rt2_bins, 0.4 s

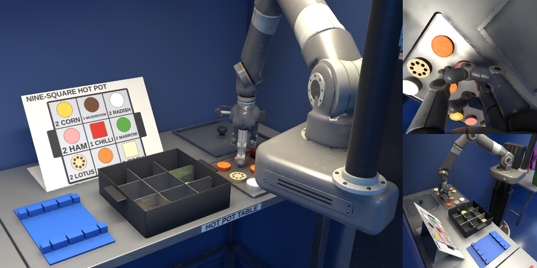R 540 -338 48, 1 -2 -100, 50 -86 2, 49, tips 0 -52 188, 30 -26 120, 0 20 191, -30 -25 120. Base. Camera -329 878 725, 61 -70 -38, -75 -67 3

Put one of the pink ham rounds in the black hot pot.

0 128 139 184 129 130 128 199 128 128 128 128 128 128 128 128 128 128 128 128 128 128 128
